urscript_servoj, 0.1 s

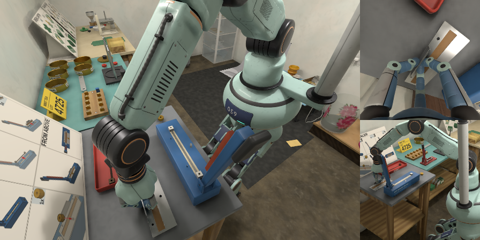R joints -11 45 80 -3 45 -157, 555 116 18, 0 0 -100, -98 18 0, 0, tips 0 -9 146, 5 4 145, -5 4 145. Torso joints 218. Base. Camera 586 342 498, -42 -61 -67, -81 58 -2
servoj([-0.1944, 0.7889, 1.3878, -0.0469, 0.7910, -2.7349])
rq_move(255)
set_thumb([0.000, -0.009, 0.146])
set_index([0.005, 0.004, 0.145])
set_middle([-0.005, 0.004, 0.145])
set_torso([0.218])
set_base([0.000, 0.000, 0.0000])

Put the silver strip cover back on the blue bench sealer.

servoj([-0.1945, 0.7880, 1.3884, -0.0470, 0.7912, -2.7346])
rq_move(186)
set_thumb([0.000, 0.020, 0.125])
set_index([-0.027, -0.015, 0.113])
set_middle([0.027, -0.016, 0.112])
